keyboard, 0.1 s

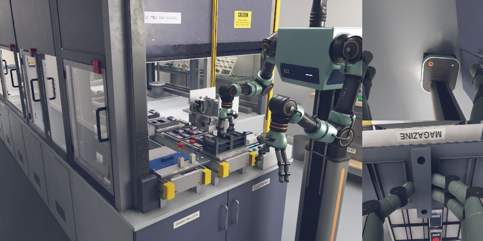R 237 548 1584, -1 100 0, -79 -1 -62, 19, tips 0 -18 145, 12 18 146, -12 18 146. L 318 488 1017, -12 99 -6, -40 0 92, 126, tips 0 75 145, 12 -74 147, -12 -74 147. Base. Camera 798, 0 29 96, 100 0 0

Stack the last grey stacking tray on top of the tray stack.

R> r1 z5 thumb 0 -2 0 index 0 2 0 middle 0 2 0
